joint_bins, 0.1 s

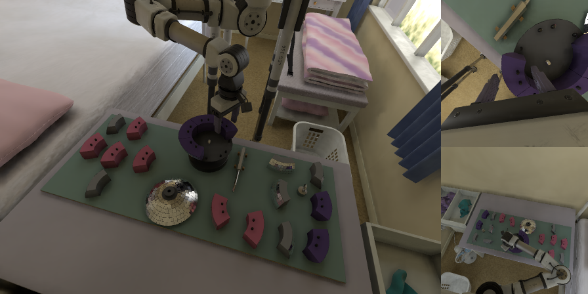R joints 66 95 -93 138 -89 84 13, 564 16 123, 0 0 -100, 86 -51 0, 68. Torso joints 633. Base. Camera 1069 97 604, -64 -12 -76, -26 96 7

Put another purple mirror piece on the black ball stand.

129 130 132 129 132 129 128 158 128 128 128 128
